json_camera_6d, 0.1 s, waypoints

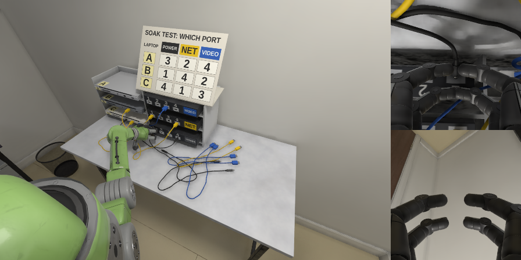R 573 180 395, 53 39 75, -50 -57 65, 20, tips 18 -18 131, 18 18 130, -18 18 131, -18 -18 131. L -243 7 968, 36 -7 93, -90 -29 33, 5, tips 18 10 131, 18 -11 132, -18 -5 130, -18 5 130. Base. Head 25 41. Camera 1499, 0 -75 -66
{"right": {"position": [0.573, 0.180, 0.395], "rotation": [-0.679, 0.726, 0.109, -0.503, -0.569, 0.650], "gripper": 0.020, "thumb": [0.018, -0.018, 0.131], "index": [0.018, 0.018, 0.130], "middle": [-0.018, 0.018, 0.131], "ring": [-0.018, -0.018, 0.131]}, "left": {"position": [-0.243, 0.007, 0.968], "rotation": [-0.241, 0.955, 0.170, -0.899, -0.286, 0.331], "gripper": 0.005, "thumb": [0.018, 0.010, 0.131], "index": [0.018, -0.011, 0.132], "middle": [-0.018, -0.005, 0.130], "ring": [-0.018, 0.005, 0.130]}, "base": [0.000, 0.000, 0.000], "head": [0.433, 0.722]}

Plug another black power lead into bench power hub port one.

{"right": {"position": [0.573, 0.180, 0.395], "rotation": [-0.681, 0.725, 0.108, -0.503, -0.570, 0.650], "gripper": 0.021, "thumb": [0.018, -0.018, 0.131], "index": [0.018, 0.019, 0.130], "middle": [-0.018, 0.018, 0.131], "ring": [-0.018, -0.019, 0.130]}, "left": {"position": [-0.242, 0.000, 0.966], "rotation": [-0.233, 0.952, 0.198, -0.899, -0.288, 0.329], "gripper": 0.000, "thumb": [0.018, -0.002, 0.123], "index": [0.018, 0.008, 0.119], "middle": [-0.018, 0.011, 0.119], "ring": [-0.018, -0.012, 0.118]}, "base": [0.001, 0.000, -0.001], "head": [0.433, 0.722]}
